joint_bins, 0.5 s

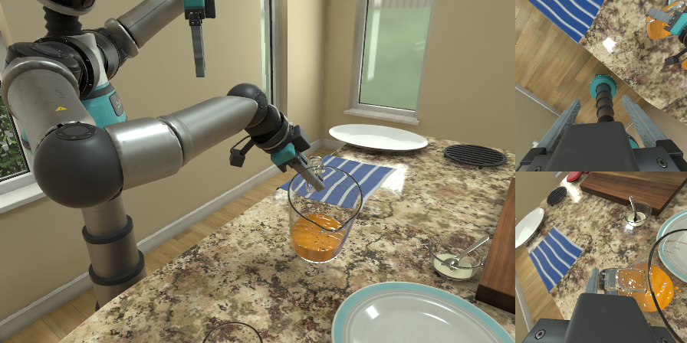R joints 65 67 -69 119 -121 57 -111, 481 -191 168, 60 24 -76, -9 -92 -37, 10. L joints 121 23 -81 110 125 -99 92, 269 4 365, 0 0 -100, 0 -100 0, 80. Torso joints 356. Camera 299 -811 488, 9 90 -42, 99 -12 -3

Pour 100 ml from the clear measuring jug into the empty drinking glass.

136 78 108 113 104 157 96 0 128 128 128 128 128 128 128 255 128
